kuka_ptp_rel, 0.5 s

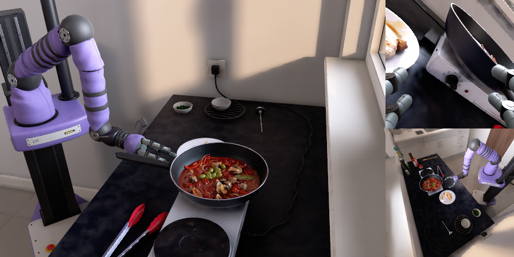R joints -30 53 -1 129 -11 -77 47, 550 324 80, 74 63 -25, 60 -44 67, 96, tips 18 -56 147, 18 56 146, -18 55 147, -18 -56 147. Torso joints 530. Camera 1500 -76 769, -77 40 -49, 48 87 -4

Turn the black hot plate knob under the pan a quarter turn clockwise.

PTP_REL {A1 0.03, A2 4.41, A3 -0.62, A4 -5.69, A5 0.12, A6 -0.23, A7 -1.65}
GRIP(60.8)
SET_thumb({thumb_x 0.0, thumb_y 12.0, thumb_z 0.0})
SET_index({index_x 0.0, index_y -19.5, index_z 0.0})
SET_middle({middle_x 0.0, middle_y -19.2, middle_z 0.0})
SET_ring({ring_x 0.0, ring_y 18.6, ring_z 0.0})
